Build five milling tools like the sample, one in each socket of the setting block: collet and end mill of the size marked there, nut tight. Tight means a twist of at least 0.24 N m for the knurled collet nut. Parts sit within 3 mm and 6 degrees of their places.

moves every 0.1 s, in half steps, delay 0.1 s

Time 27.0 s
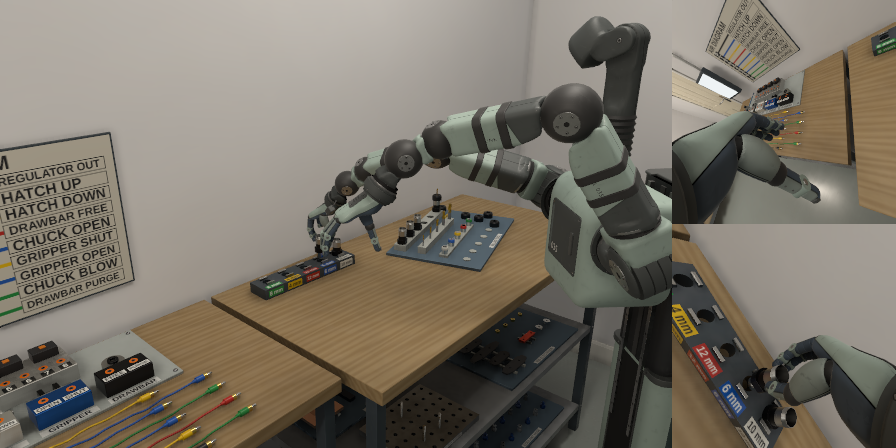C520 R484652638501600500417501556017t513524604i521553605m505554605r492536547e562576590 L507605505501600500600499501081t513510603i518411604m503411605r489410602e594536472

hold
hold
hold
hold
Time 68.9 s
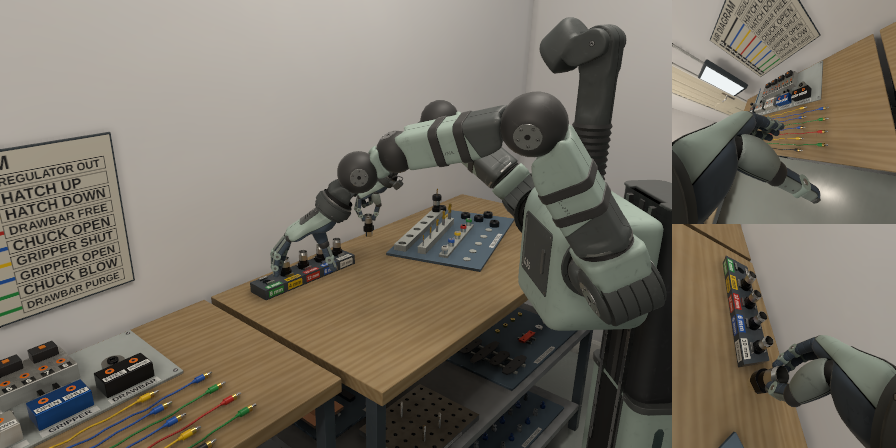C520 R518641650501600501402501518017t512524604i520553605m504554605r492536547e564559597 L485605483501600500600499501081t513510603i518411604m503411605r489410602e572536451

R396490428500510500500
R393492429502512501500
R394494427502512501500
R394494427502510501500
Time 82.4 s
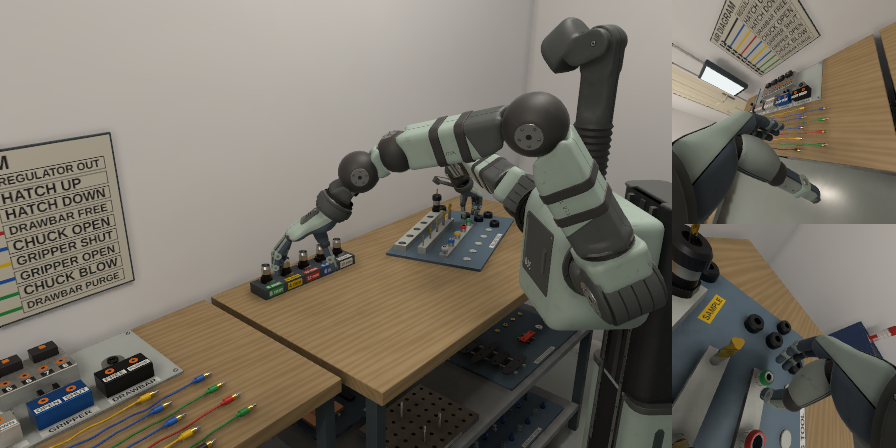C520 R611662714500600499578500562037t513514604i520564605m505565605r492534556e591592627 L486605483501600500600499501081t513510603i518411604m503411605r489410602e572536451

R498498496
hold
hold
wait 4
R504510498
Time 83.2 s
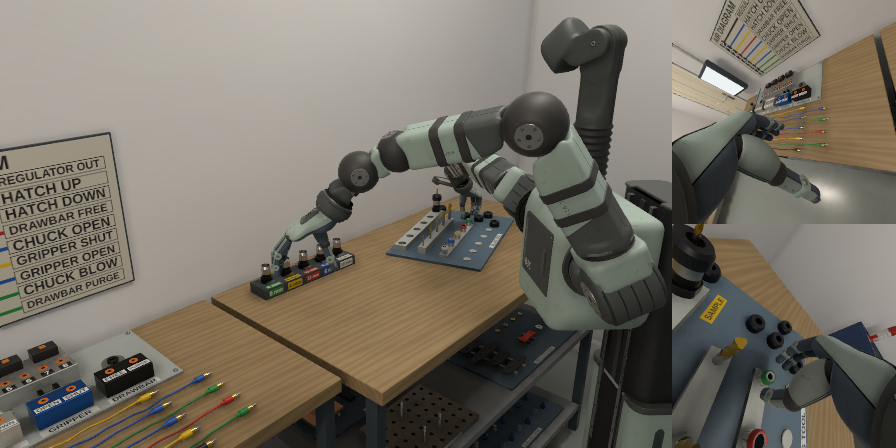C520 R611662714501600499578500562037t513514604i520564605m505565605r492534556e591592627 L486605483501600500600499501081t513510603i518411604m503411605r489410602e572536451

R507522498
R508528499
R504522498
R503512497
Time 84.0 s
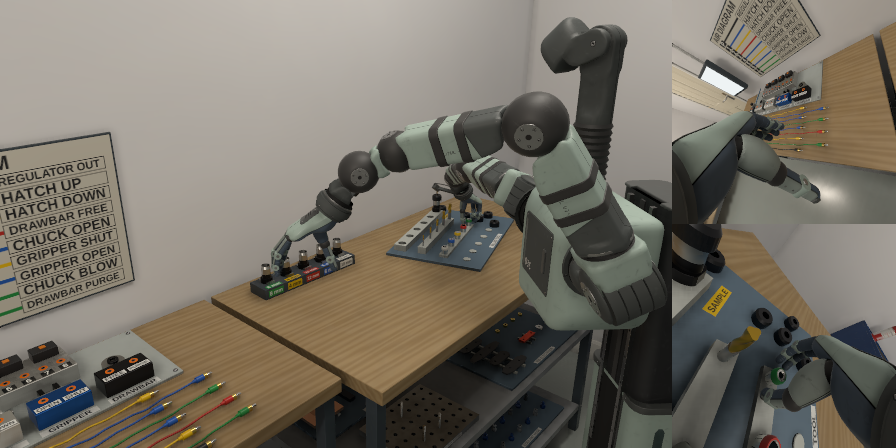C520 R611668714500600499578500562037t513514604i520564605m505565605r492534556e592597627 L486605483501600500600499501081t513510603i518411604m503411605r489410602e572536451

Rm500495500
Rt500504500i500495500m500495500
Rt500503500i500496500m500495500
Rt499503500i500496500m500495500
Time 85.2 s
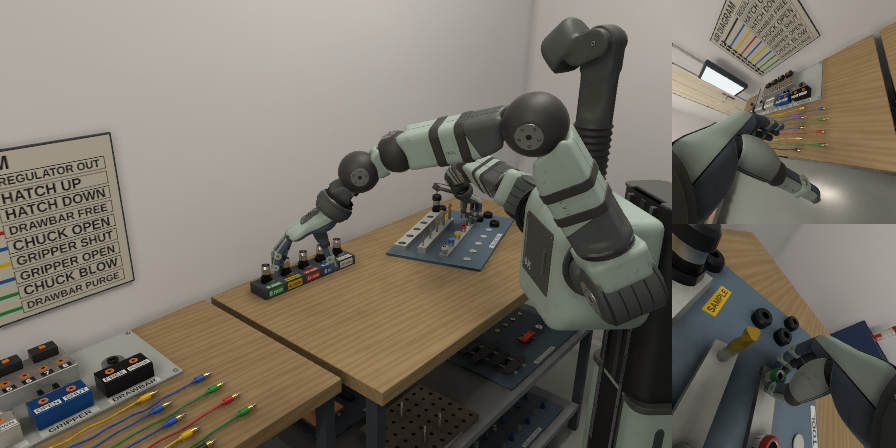C520 R611668714500600499578500562015t513523604i520551605m505551606r492534555e592597627 L486605483501600500600499501081t513510603i518411604m503411605r489410602e572536451

Rr500500498
Rt500510497i499494498m500495498r500500498
Rr500500498
Rr500500498
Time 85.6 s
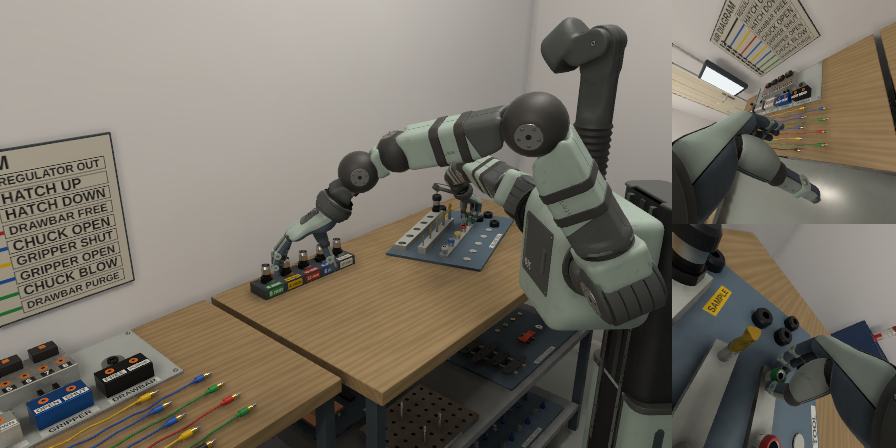C520 R611668714500600499578500562013t513525604i520551605m505550605r492534552e592597627 L486605483501600500600499501081t513510603i518411604m503411605r489410602e572536451

hold
R504494495r500500498
R501478496
R498458493
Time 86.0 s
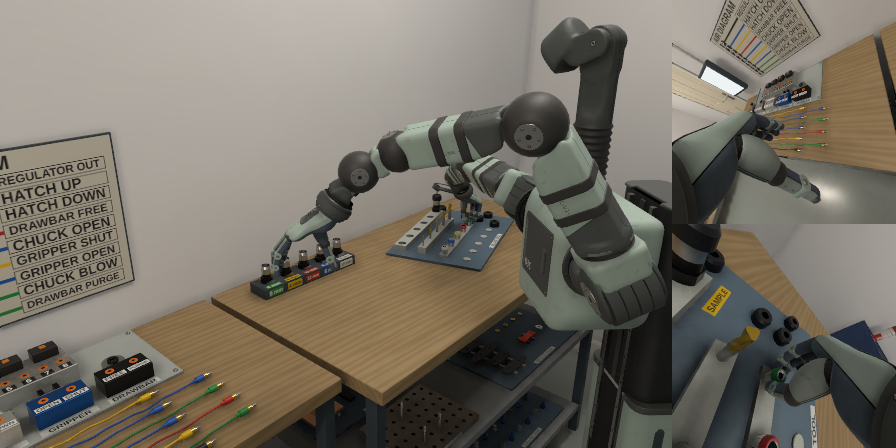C520 R611668714501600499578500562013t513525604i520551605m505550605r492534550e592597627 L486605483501600500600499501081t513510603i518411604m503411605r489410602e572536451

R481442482500494500500i499495499r500501498
R463432470500486500500
R437428451500476500500e434410457
R417432438500468500500
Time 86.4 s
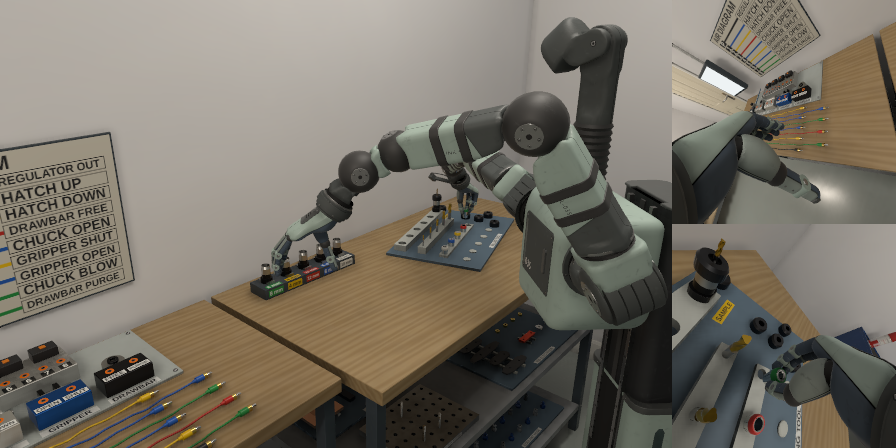C520 R605656710500600499574500567013t513525604i520551605m505551605r492535548e587585624 L486605483501600500600499501081t513510603i518411604m503411605r489410602e572536451

R403450429500464500500r500501499
R397470424500462500500
R392486423500460500500
R392494423497460500500
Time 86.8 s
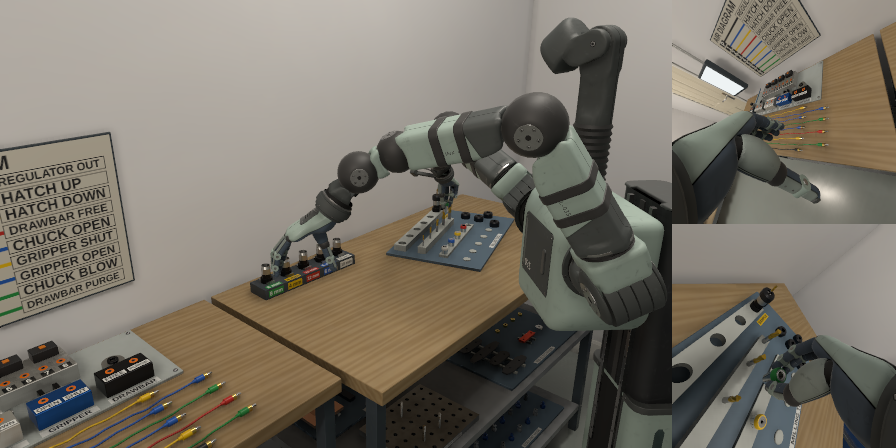C520 R584647696501600500553499584013t513525604i520551605m505551605r492536547e572568611 L485605483501600500600499501081t513510603i518411604m503411605r489410602e572536451

R392496423497460500500
R391496422500460500500
R392496423500460500500e455486432
R391496425500460500500e459490433
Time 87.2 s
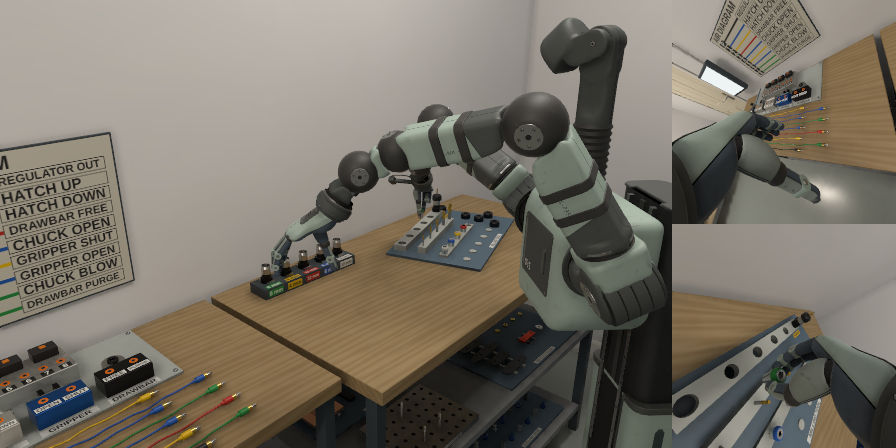C520 R561647680501600500527500596013t513525604i520551605m505551605r492536547e561561596 L486605483501600500600499501081t513510603i518411604m503411605r489410602e572536451

R390496423499460502500e465492435
R390496423499460502500
R391496422500460500500
R390494423500460500500
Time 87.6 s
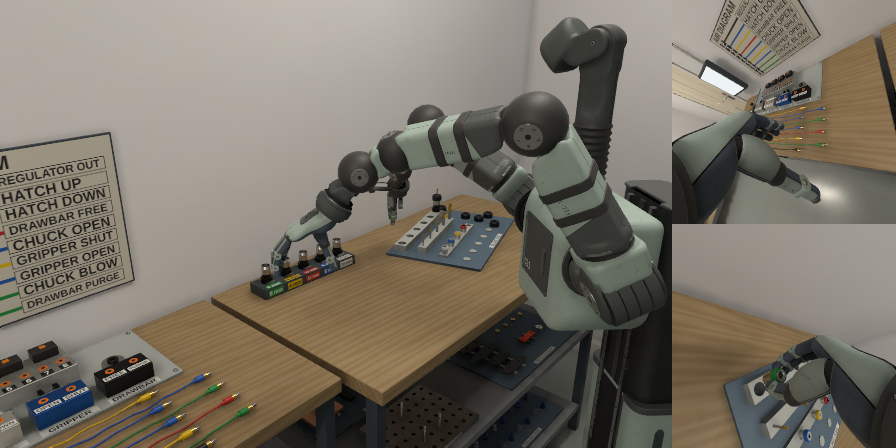C520 R537646664501600500498500600013t513525604i520551605m505551605r492536547e554559582 L486605483501600500600499501081t513510603i518411604m503411605r489410602e572536451

R391496425499460502500
R391496425499458502500
R391496425500460500500
R391494425500460500500
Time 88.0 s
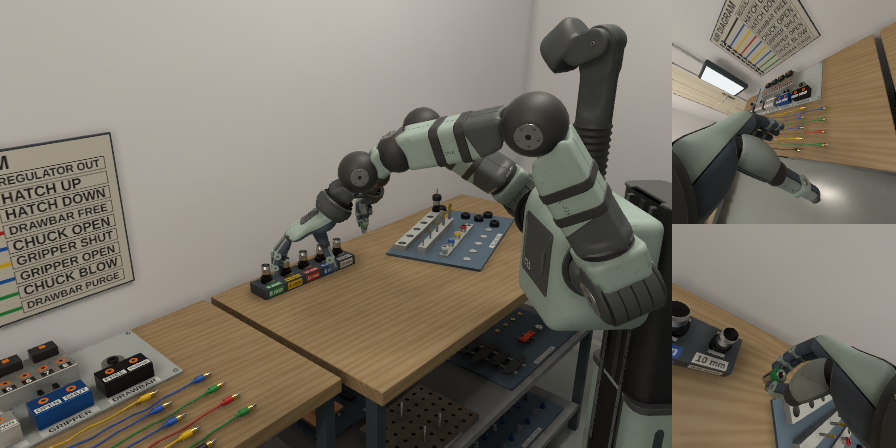C520 R514646648501600500468500595013t513525604i520551605m505551605r492536547e550559572 L486605483501600500600499501081t513510603i518411604m503411605r489410602e572536451

R391494425499460502500
R392496423499460502500
R391496422502460501500e479530478
R390496423502458501500e478536482
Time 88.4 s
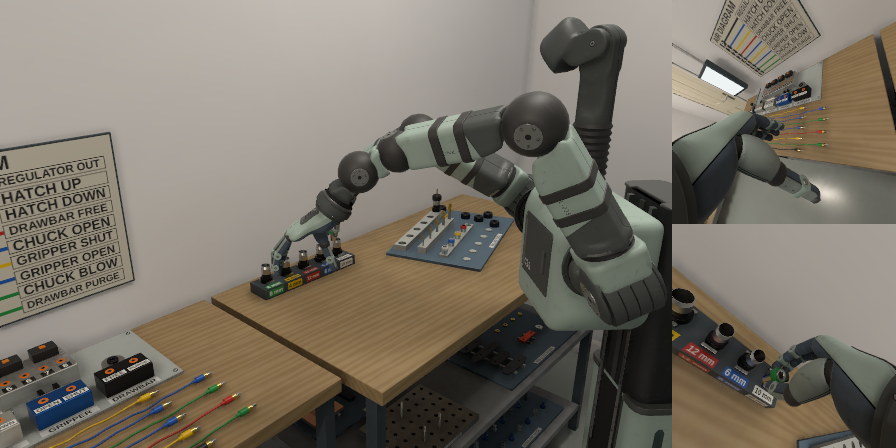C520 R491646633501600500443501582013t513525604i520551605m505551605r492536547e547562566 L486605483501600500600499501081t513510603i518411604m503411605r489410602e572536451

R390496423500458500500
R391496425499460502500
R393496426499462502500
R397496427499462502500
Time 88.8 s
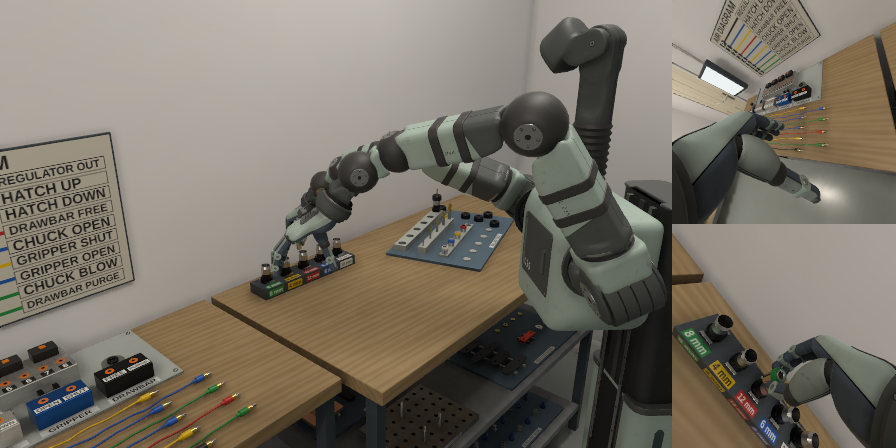C520 R467646617501600500421501562013t513525604i520551605m505551605r492536547e543569564 L486605483501600500600499501081t513510603i518411604m503411605r489410602e572536451

R410500437500466500500
R428504449500472503500
R458512469500484503500
R484518485500492503500
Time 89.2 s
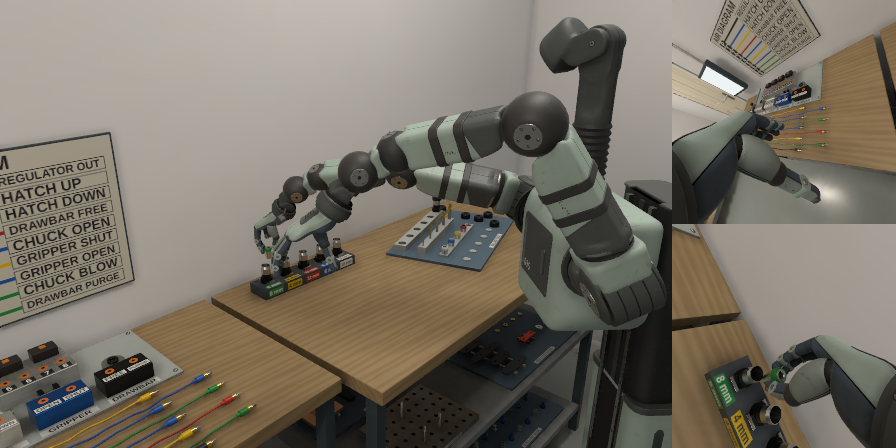C520 R449647605501600501409501542013t513525604i520551605m505551605r492536547e539583571 L485605483501600500600499501081t513510603i518411604m503411605r489410602e572536451

R499512494
R504502495
hold
hold
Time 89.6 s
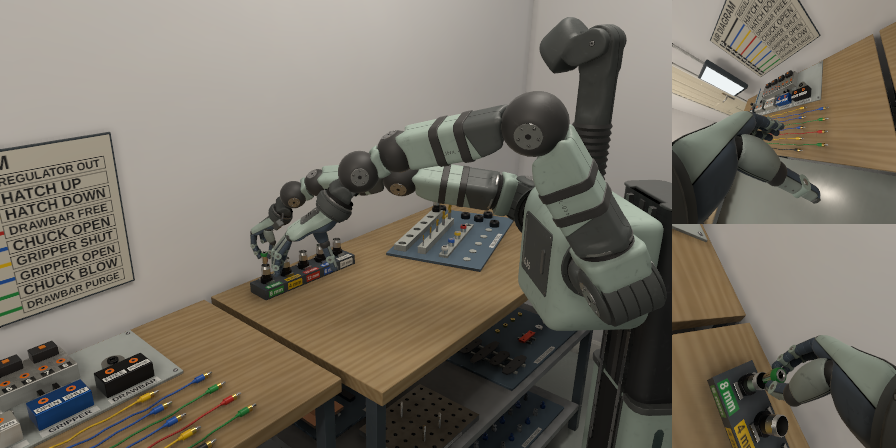C520 R448649604501600501409500541013t513525604i520551605m505551605r492536547e539588573 L486605483501600500600499501081t513510603i518411604m503411605r489410602e572536451

hold
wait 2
R508496496
hold
hold
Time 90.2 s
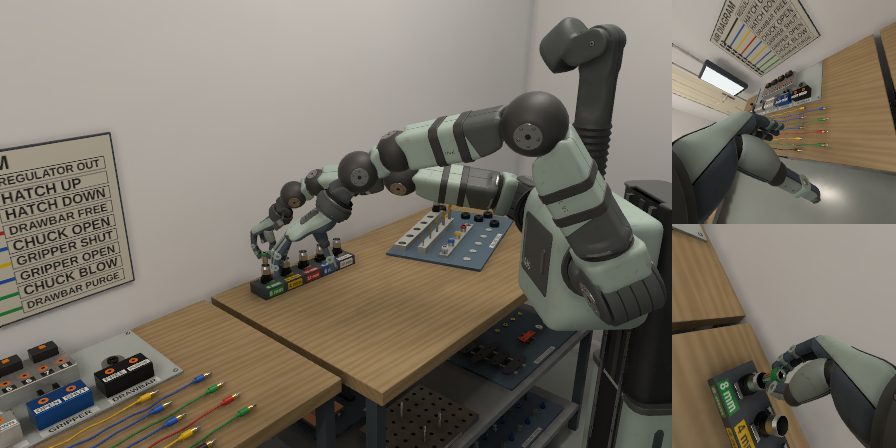C520 R448649604500600501409500541013t513525604i520551605m505551605r492536547e539587572 L486605483501600500600499501081t513510603i518411604m503411605r489410602e572536451

hold
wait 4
R505510497
R507522498
R507528498
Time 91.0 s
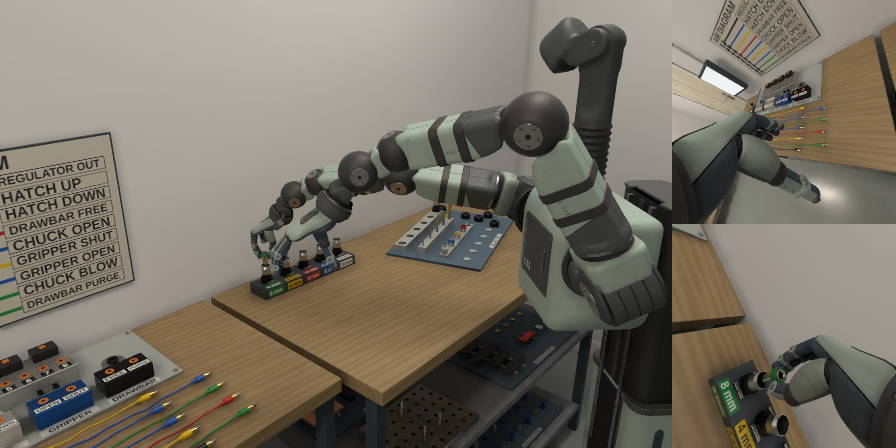C520 R448650604500600501409500541013t513525604i520551605m505551605r492536547e539587572 L486605483501600500600499501081t513510603i518411604m503411605r489410602e572536451

R504522498
R505514497
Rt501510498i499494498m499495499
hold
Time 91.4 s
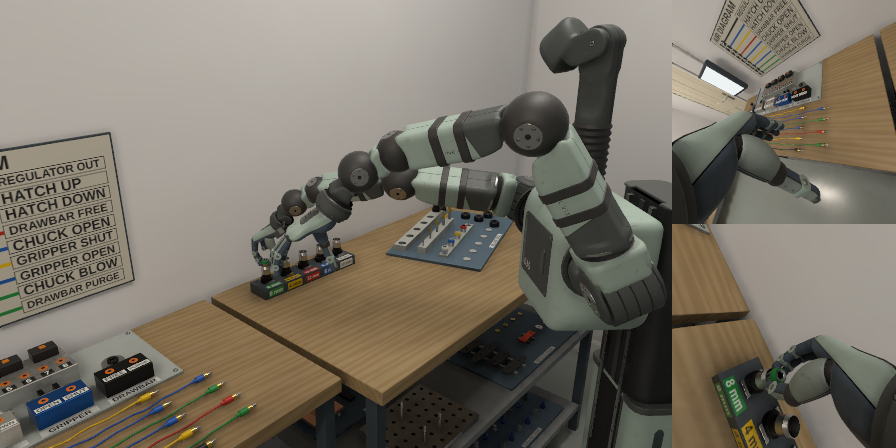C520 R448655604500600501409500541013t513524604i520550605m505550604r492536547e538590572 L486605483501600500600499501081t513510603i518411604m503411605r489410602e572536451

hold
Rt500508498i499496498m500497499
Rt500503499i500499499m500499499
Rt500500499i500501500m500501500
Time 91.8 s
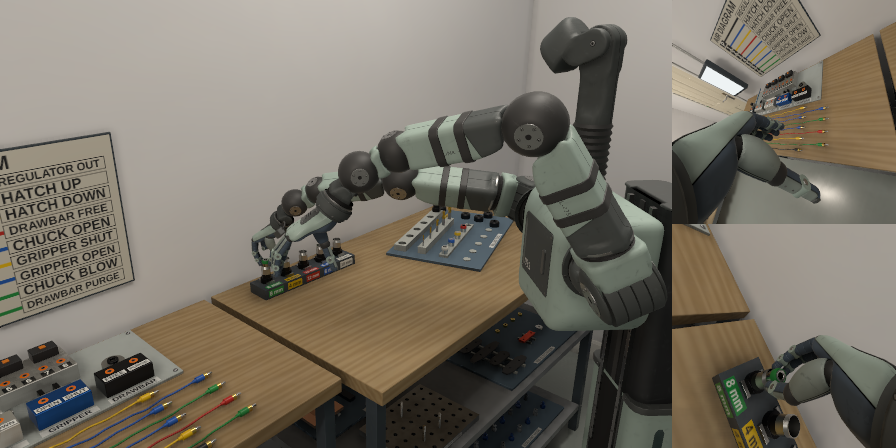C520 R448654604500600501409499541013t513524604i520550605m505550605r492536547e538590572 L486605483501600500600499501081t513510603i518411604m503411605r489410602e572536451

Rt500500499
Rt500499500i500501501m500502501
Ri500501500
Rt500497500i500503500m500505501
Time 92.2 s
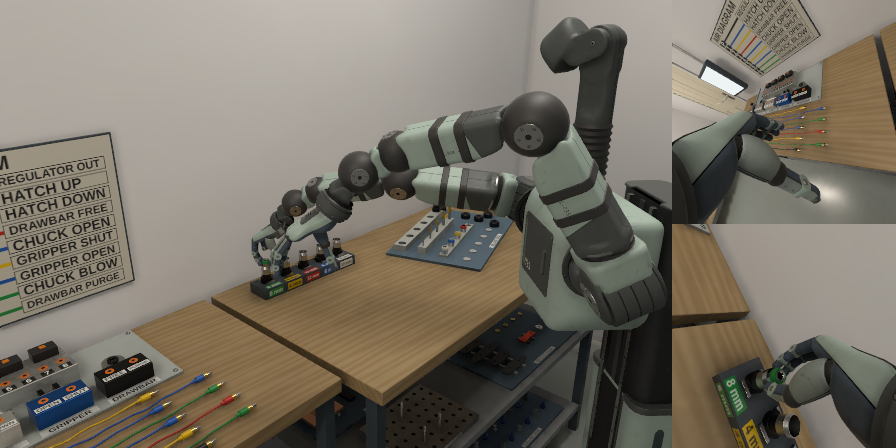C520 R448655604500600501409500541016t513522604i520552605m505550604r492536547e538590572 L486605483501600500600499501081t513510603i518411604m503411605r489410602e572536451

Rt500494500i500510500m500511501r500499503
R504502498t500494500m501514501r500498505
Rt500497500i500506500m501514501r500498505
Rm501504500r500499505
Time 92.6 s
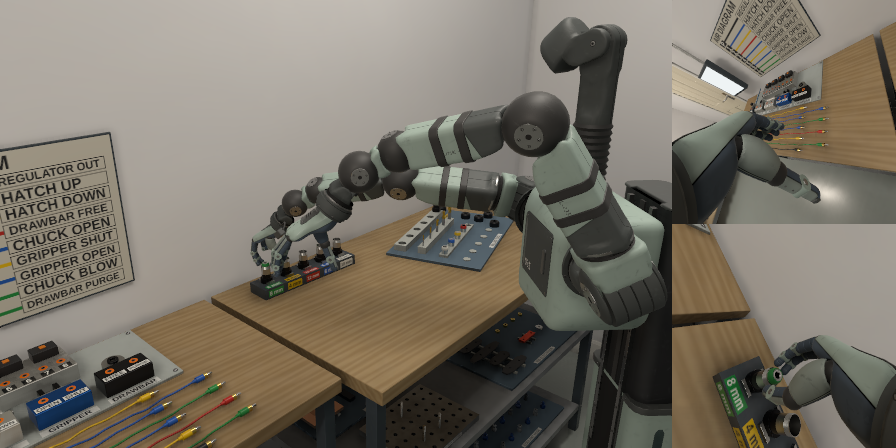C520 R448655604500600501409500541030t513517604i520560606m505559605r492535549e538590572 L486605483501600500600499501081t513510603i518411604m503411605r489410602e572536451

Rt500501500m500498500r500500504
hold
hold
Rr500500501
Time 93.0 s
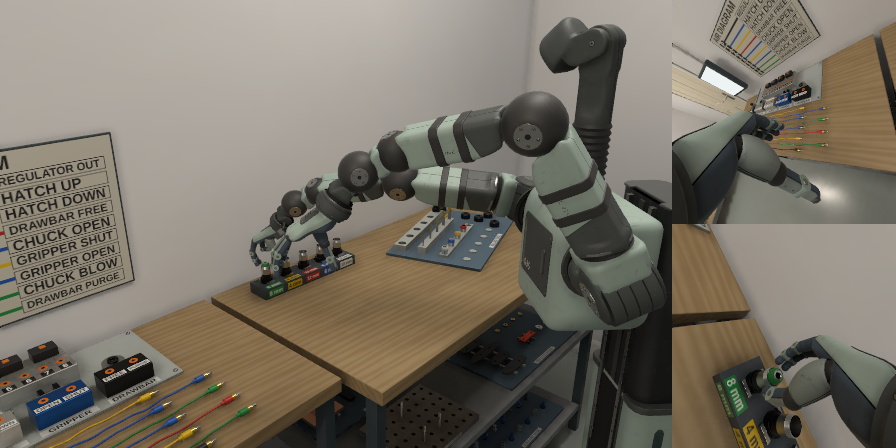C520 R448655604500600501409500541033t513517604i520562605m505562605r492534555e538591572 L486605483501600500600499501081t513510603i518411604m503411605r489410602e572536451

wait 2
R505478497t500497500i500502500m500502500
R508460499500502500500
R525452507500506500500i500502500m500502500
R547464518500512500500
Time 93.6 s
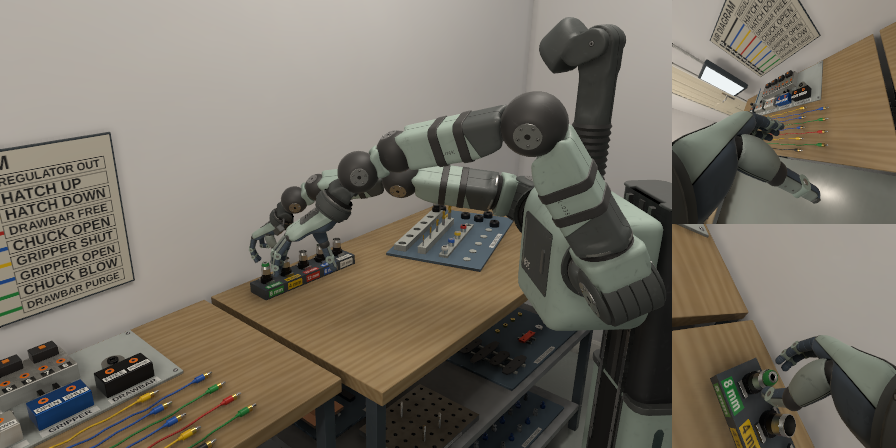C520 R448651604500600501409500541035t513515604i520563605m505563605r492534555e538588572 L485605483501600500600499501081t513510603i518411604m503411605r489410602e572536451

R575476535500522500500
R597492548500528500500e514440460
R614502556500534500500
R617506559501536498500
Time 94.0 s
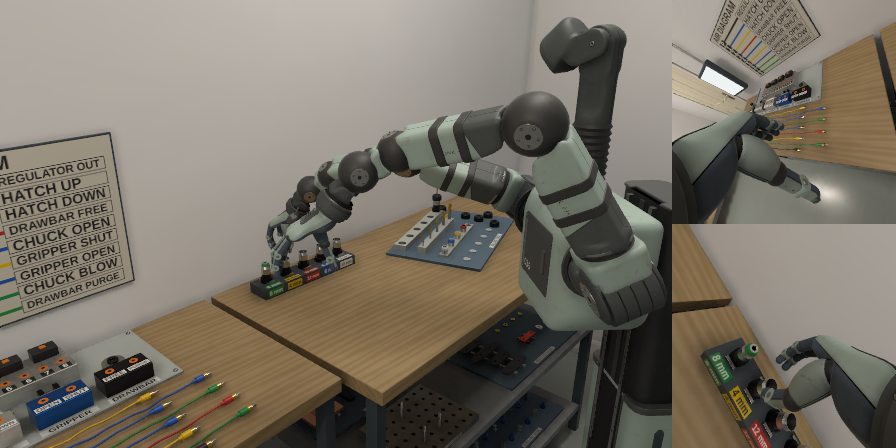C520 R462647611500600500415500553037t513515604i520564605m505564605r492534555e541573564 L486605483501600500600499501081t513510603i518411604m503411605r489410602e572536451

R620506561501536498500
R622504563501536498500
R623504561498536499500
R622504563498536499500
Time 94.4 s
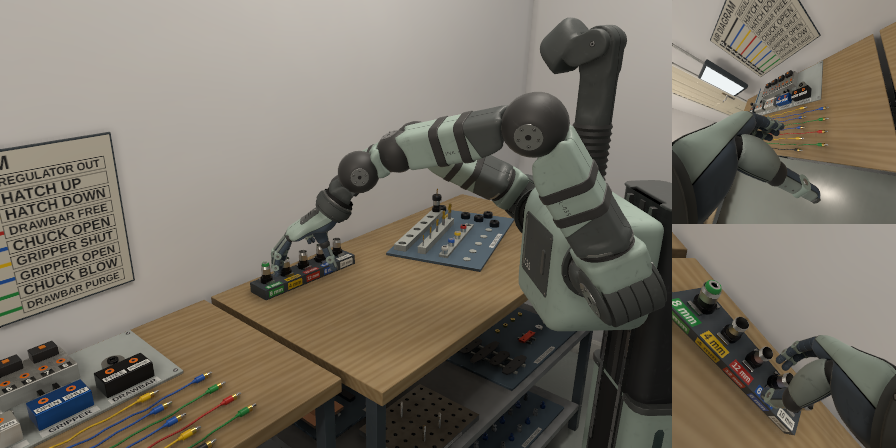C520 R486648624500600501432500573037t513514604i520564605m505564605r492534555e545564561 L486605483501600500600499501081t513510603i518411604m503411605r489410602e572536451

R620506561500536500500
R620506561501536498500e508490519
R620506561501536498500e508494525
R619504560501536498500e509494533
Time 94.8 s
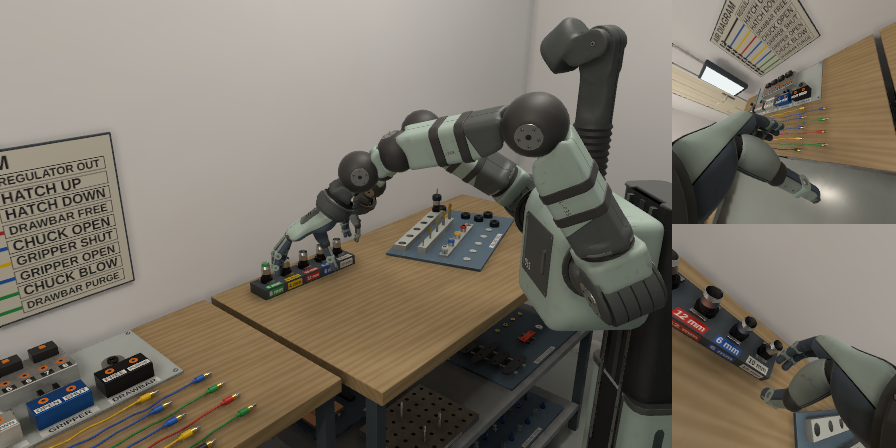C520 R511650638500600500453500588037t513514604i520564605m505564605r492534555e548559565 L486605483501600500600499501081t513510603i518411604m503411605r489410602e572536451

R619504560500536500500e513494541
R619504560500536500500e513498547
R620506561500536500500e517502552
R617504559500536500500e519504556
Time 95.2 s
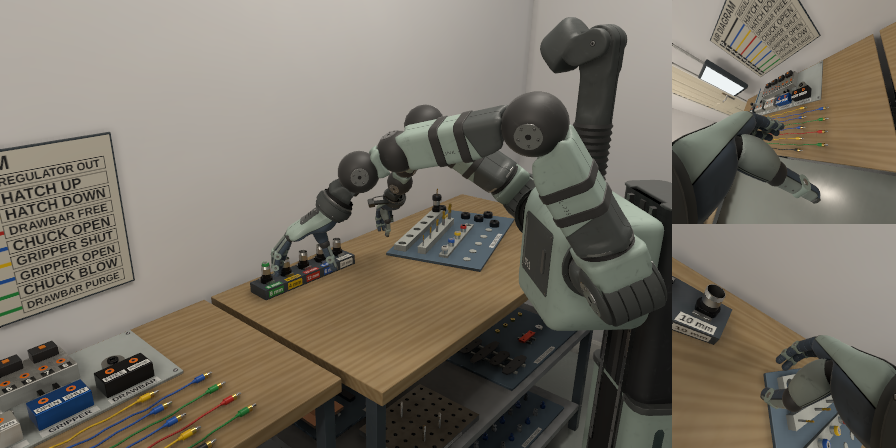C520 R536651651501600500478500597037t513514604i520564605m505564605r492534555e551558573 L486605483501600500600499501081t513510603i518411604m503411605r489410602e572536451

R617504559500536500500
R619504560501536498500
R620504561501536498500
R617504562500534500500
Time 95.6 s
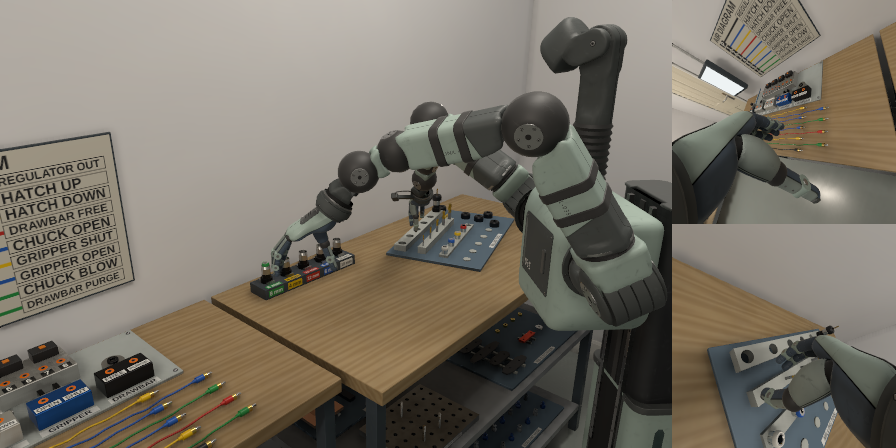C520 R560652664501600500504500600037t513514604i520564605m505564605r492534555e556558586 L486605483501600500600499501081t513510603i518411604m503411605r489410602e572536451

R617508562500534500500
R616514560500534500500
R599520549500530500500
R579526539501524498500
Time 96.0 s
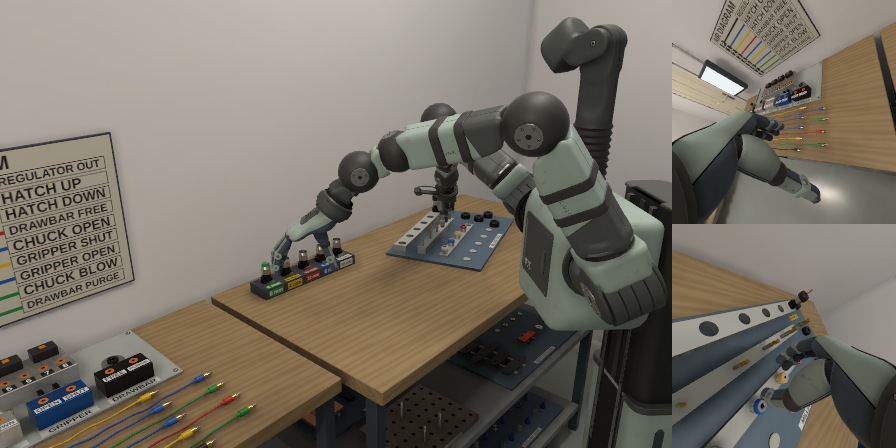C520 R587655679501600499531501595037t513514604i520564605m505564605r492534555e567563603 L486605483501600500600499501081t513510603i518411604m503411605r489410602e572536451

R551528523501516498500
R522526508
R506516499
hold
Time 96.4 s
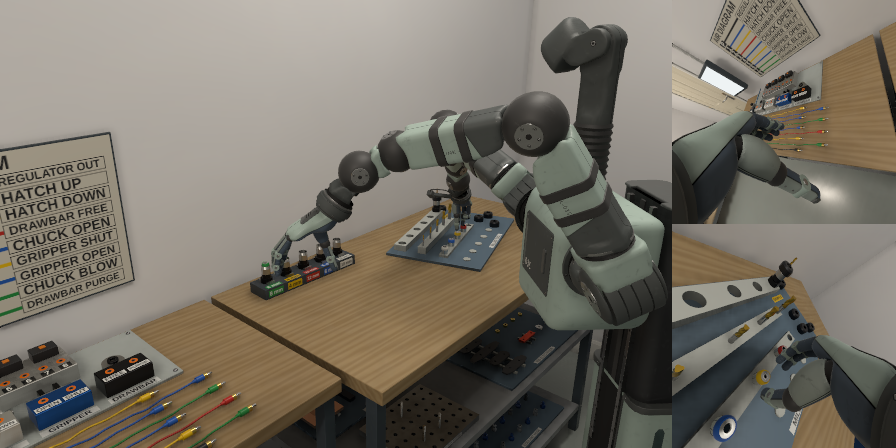C520 R596661683501600499540501592037t513514604i520564605m505564605r492534555e569567608 L486605483501600500600499501081t513510603i518411604m503411605r489410602e572536451

R501500498
hold
hold
hold
R498498499
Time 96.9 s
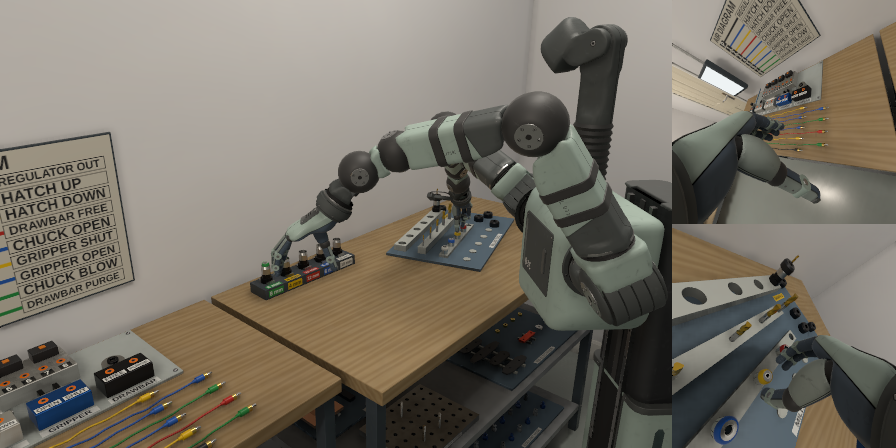C520 R596662683501600499540500592037t513514604i520564605m505564605r492534555e569568609 L486605483501600500600499501081t513510603i518411604m503411605r489410602e572536451

hold
hold
R501498498
hold
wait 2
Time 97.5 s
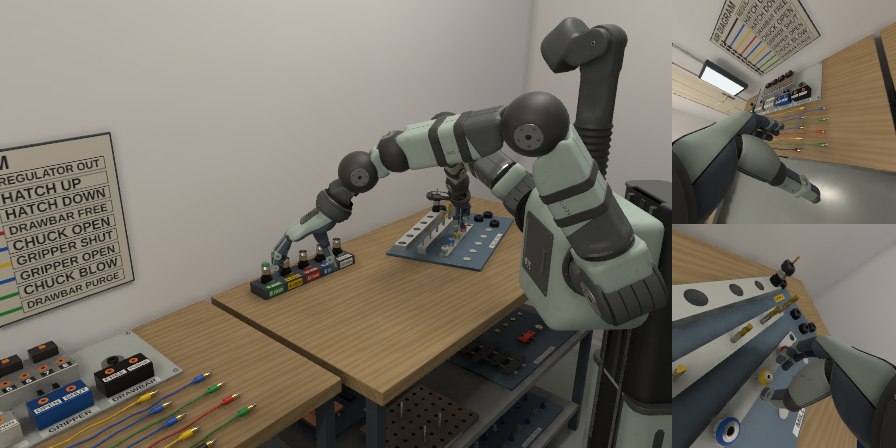C520 R595662684501600499540500592037t513514604i520564605m505564605r492534555e569568609 L486605483501600500600499501081t513510603i518411604m503411605r489410602e572536451

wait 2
R501512498
R503526500
R504530501
R503526500
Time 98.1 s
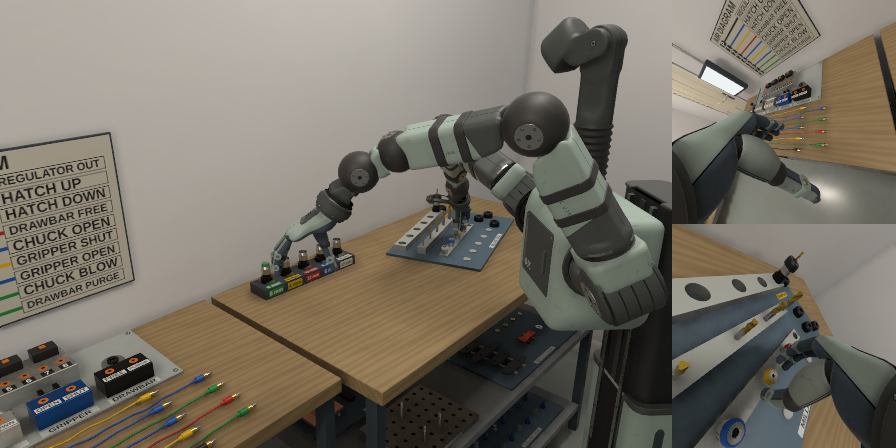C520 R596665684501600499540500592037t513514604i520564605m505564605r492534555e569570610 L486605483501600500600499501081t513510603i518411604m503411605r489410602e572536451

hold
R503502497
R503498497
Rt500504500i500496500m500497500
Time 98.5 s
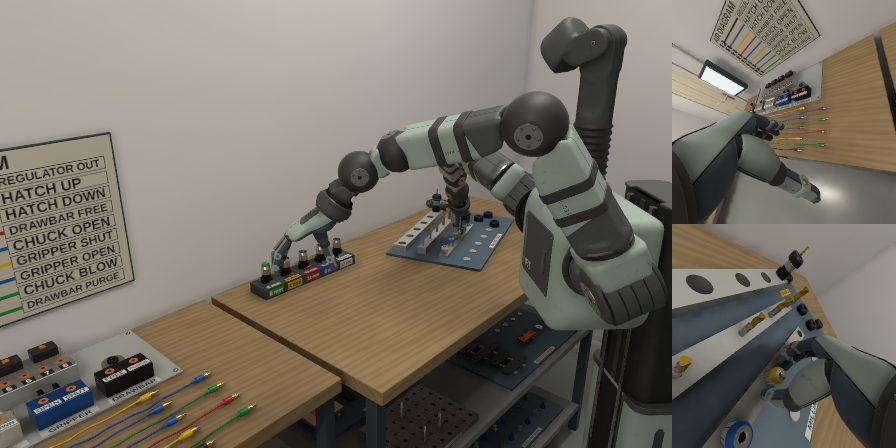C520 R596668684501600499540500592037t513514604i520564605m505564605r492534555e570572611 L486605483501600500600499501081t513510603i518411604m503411605r489410602e572536451

Rt500505500i500495500m500495500
Ri500494500m500495500
Rt500504500i500494500m500495500
Rt500503500i500494500m500495500
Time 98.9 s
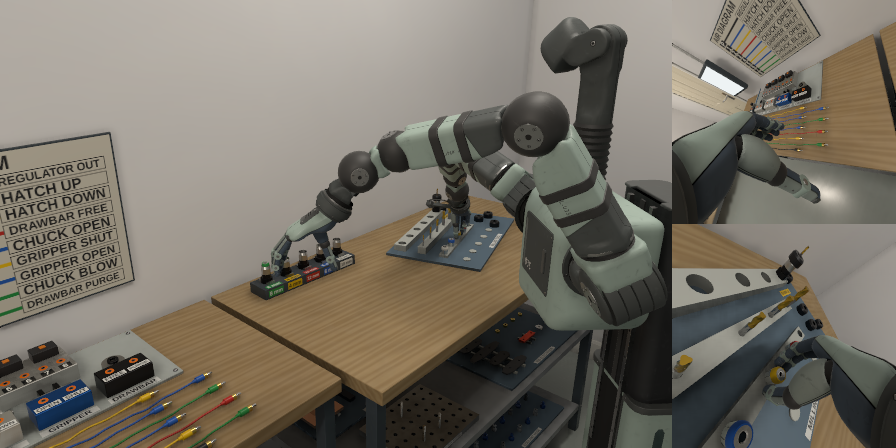C520 R596668684501600499540500592027t513519604i520558606m505559605r492534555e570572611 L486605483501600500600499501081t513510603i518411604m503411605r489410602e572536451

Rt500503500i500494500m500495500
Rt500503500i500494500m500495500
Rt500503500i500494500m500495500
Rt500504500i500499499m500495500
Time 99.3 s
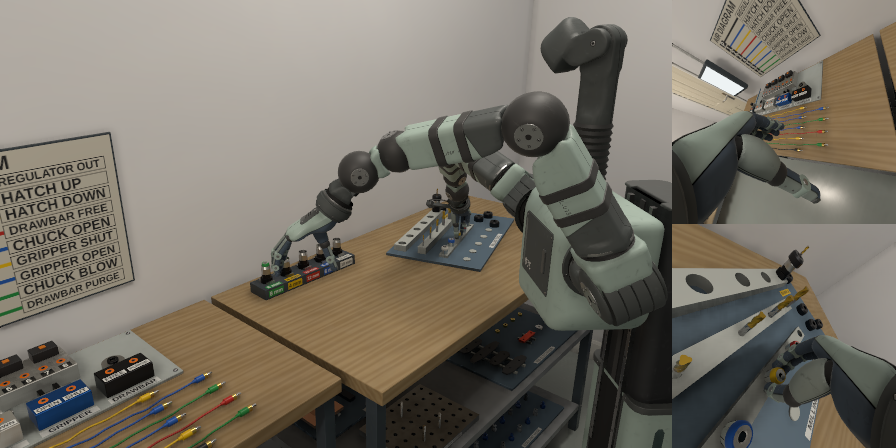C520 R596668684501600499540500592017t513522604i520552606m505552605r492534555e570572611 L486605483501600500600499501081t513510603i518411604m503411605r489410602e572536451

Rt500499500m500495500
Rt500502500i499495499m500499500
Rt500507498i499493499m500498498r500500499
Rr500500497
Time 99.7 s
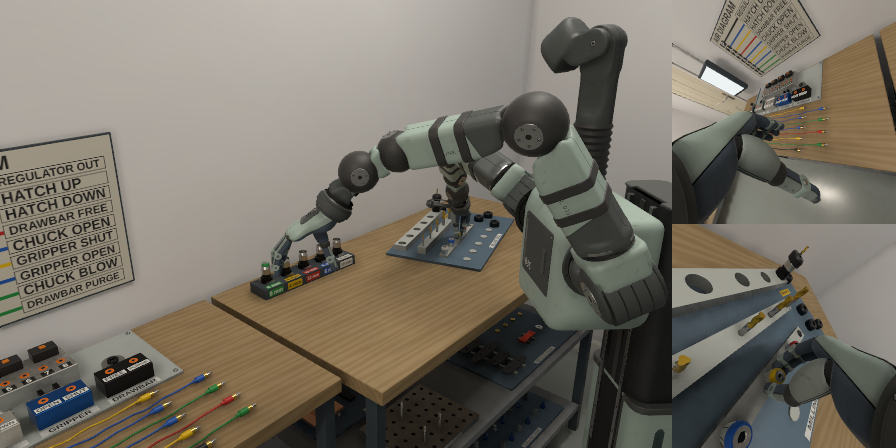C520 R596668684501600499540500592016t513522605i520551606m505550606r492534555e570572611 L486605483501600500600499501081t513510603i518411604m503411605r489410602e572536451

Rt501508498
Ri499494498m500497499r500500498
Rr500500498
Rt501508498r500500498
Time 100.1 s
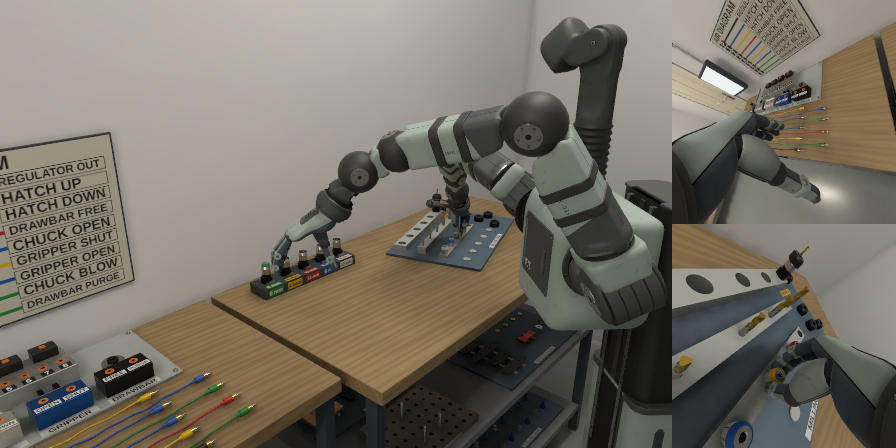C520 R596668684501600499540500592014t512523604i520550606m506550605r492534552e570572611 L486605483501600500600499501081t513510603i518411604m503411605r489410602e572536451

Rr500500498
Rr500500498
R503488497t501509498i499493498m499496498r500500498
R501468498r500500498
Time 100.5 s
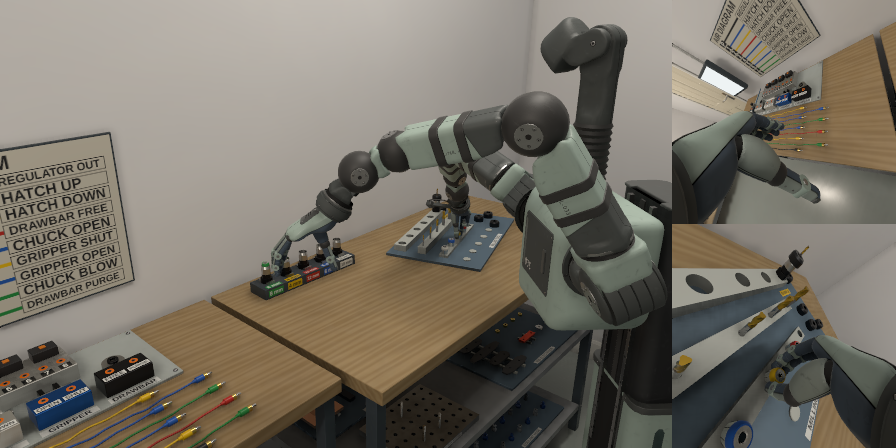C520 R596668684501600499540500592014t512524604i521550606m506550605r492534550e570572611 L486605483501600500600499501081t513510603i518411604m503411605r489410602e572536451

R491450492502496501500i498493498r500501498
R473440483502490501500m500497499e481466464
R447436470500482500500t502510498
R419438457500474500500r500501499
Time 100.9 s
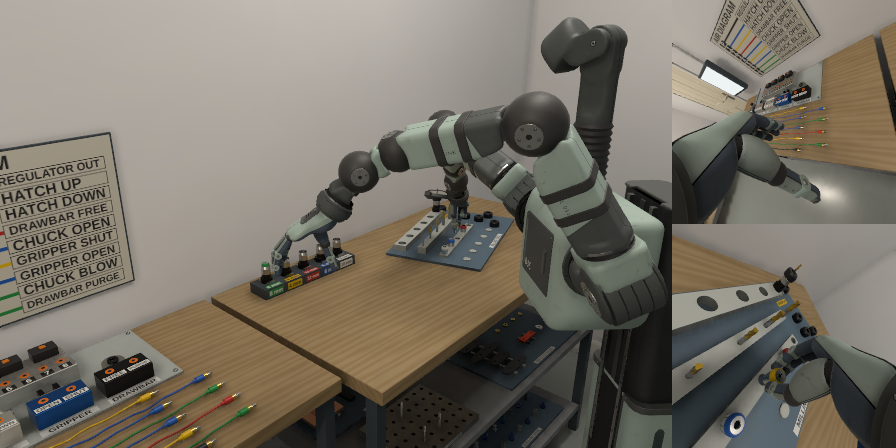C520 R592658682501600500535500594014t512524604i520550606m505550605r492535548e568567607 L486605483501600500600499501081t513510603i518411604m503411605r489410602e572536451

R399450447500468500500
R390470442500464500500
R387482442500460500500
R386490441500460500500
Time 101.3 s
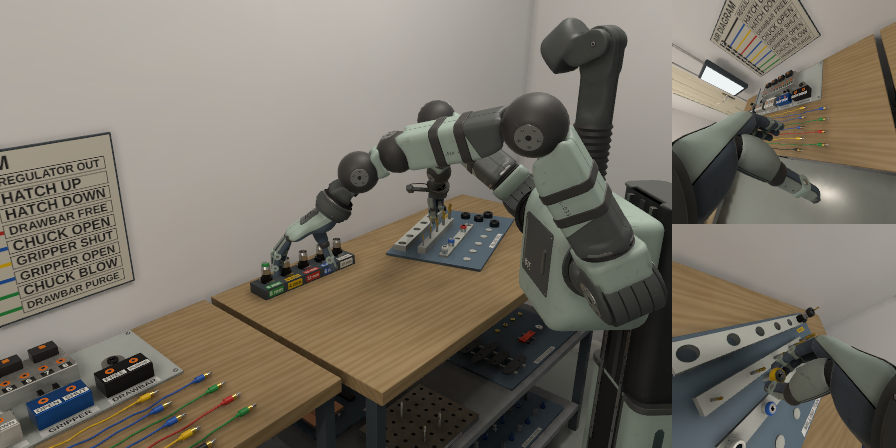C520 R570650671501600500512500599013t513524604i520550606m505550605r492536547e561558593 L485605483501600500600499501081t513510603i518411604m503411605r489410602e572536451

R384492440500460500500
R384494440499460502500
R384492440499460502500t500510497r500501500e472504449
R383492438500460500500e473508450
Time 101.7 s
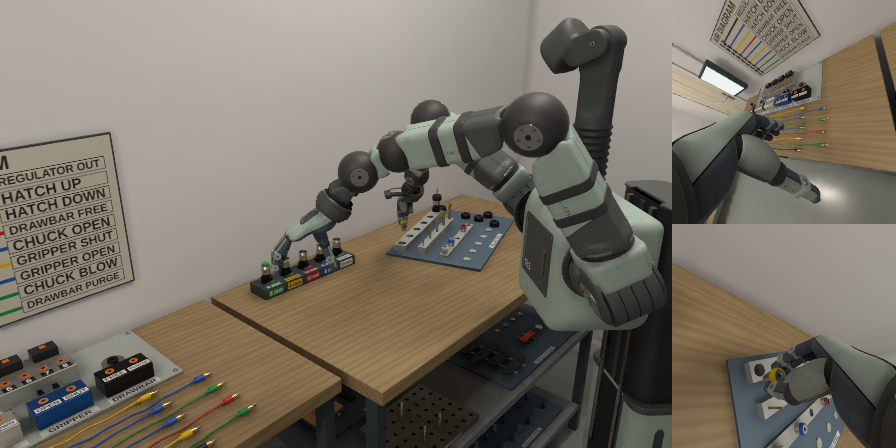C520 R545649659501600500483500599013t513524604i520550606m505550605r492536547e555556581 L486605483501600500600499501081t513510603i518411604m503411605r489410602e572536451

R385494438500462500500e478508457
R384492440499462502500e483510463
R384492440499460502500
R384492440500460500500i499493497
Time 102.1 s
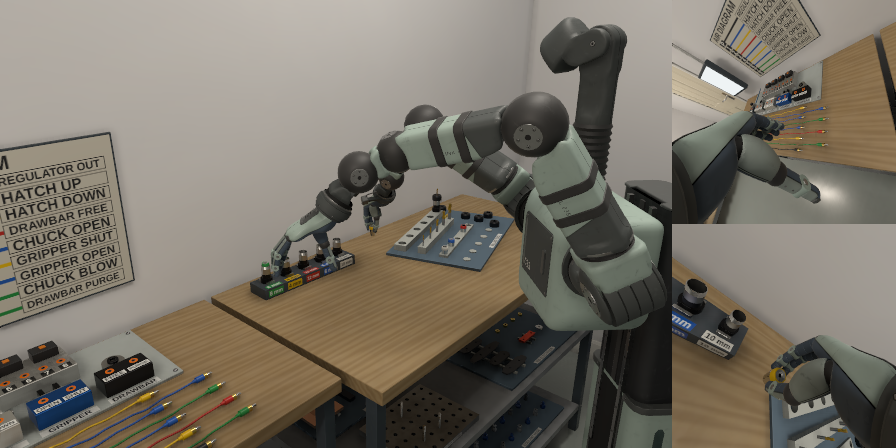C520 R520647646501600500456500590013t513524604i520550606m505550605r492537547e551558571 L486605483501600500600499501081t513510603i518411604m503411605r489410602e572536451

R384492440502460501500
R384492440500460503500
R384492440499462502500
R384492440500462500500
